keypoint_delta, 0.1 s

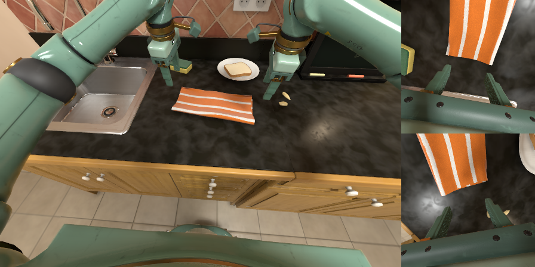R 209 267 367, 3 99 12, 22 -13 97, 66. L -93 264 432, 3 99 13, -24 14 -96, 66. Camera 381, 0 82 58, 100 0 0

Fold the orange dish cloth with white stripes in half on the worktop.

R492530541502497508495506477 L513530536502497507495506477
